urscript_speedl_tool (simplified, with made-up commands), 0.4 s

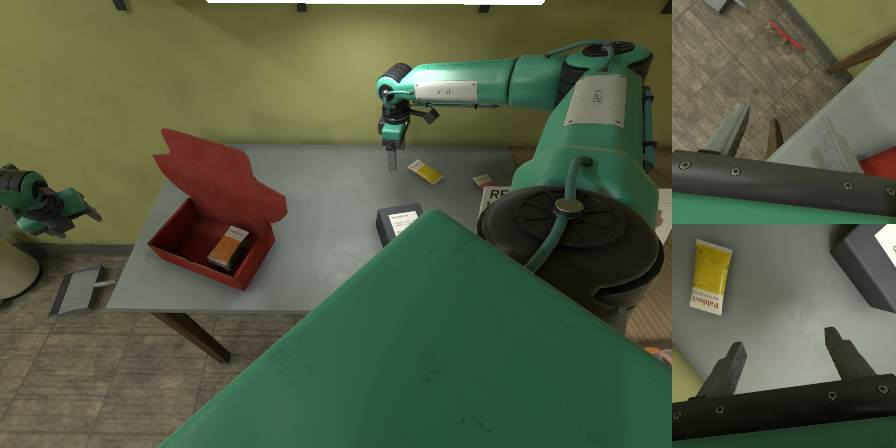R 172 588 662, 16 99 -5, -36 1 -93, 82. L -619 600 431, -22 93 30, 80 0 60, 70. Base. Head -43 54. Camera 731, 0 81 59, 100 0 0

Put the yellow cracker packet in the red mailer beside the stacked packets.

right: speedl(in_tool([0.105, -0.183, 0.103, -0.12, -0.02, 0.70]), a=5)
right: rq_move(64)
left: speedl(in_tool([0.000, 0.000, 0.000, 0.00, 0.00, 0.00]), a=5)
left: rq_move(93)
set_base([0.000, 0.000, 0.000])
set_head([0.00, 0.00])
